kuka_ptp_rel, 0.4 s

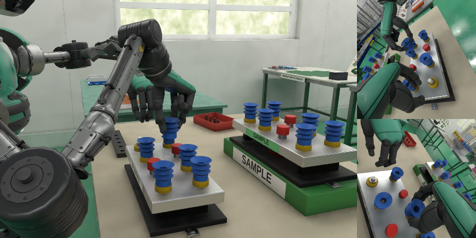R joints 52 53 -24 128 70 -91 18, 445 -168 175, 0 0 -100, 82 57 0, 30, tips 14 23 124, 24 67 125, 7 69 125, -10 43 56, -22 42 51. L joints 96 48 -80 121 92 -59 0, 416 8 154, 3 -3 -100, -31 95 -4, 24, tips 15 -26 124, 23 -65 125, 7 -66 125, -10 -42 62, -22 -39 57. Torso joints 230. Base. Camera 244 -836 373, 31 92 -26, 95 -32 0

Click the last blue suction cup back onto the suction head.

R: PTP_REL {A1 6.62, A2 -12.08, A3 -10.49, A4 0.70, A5 -1.96, A6 -2.23, A7 -0.73}
R: GRIP(15.7)
R: SET_thumb({thumb_x 1.4, thumb_y 0.1, thumb_z -0.1})
L: PTP_REL {A1 -1.00, A2 13.74, A3 2.04, A4 -0.33, A5 5.89, A6 -0.09, A7 -7.72}
L: GRIP(24.3)
L: SET_index({index_x 1.0, index_y -0.5, index_z 0.5})
L: SET_middle({middle_x -1.0, middle_y 0.2, middle_z 0.0})
L: SET_ring({ring_x 0.0, ring_y 0.1, ring_z 1.7})
L: SET_little({little_x -0.3, little_y -0.1, little_z 1.4})
